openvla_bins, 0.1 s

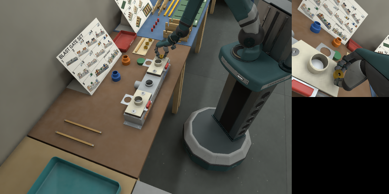R 100 -263 1339, 1 67 75, -86 -38 35, 19, tips 8 29 123, 25 61 125, 5 65 124. Base. Camera 1801, -4 -63 -78

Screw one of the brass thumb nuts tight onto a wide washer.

128 128 128 120 132 146 11 128 128 128 128 128 128 128 128 128 128 128 128
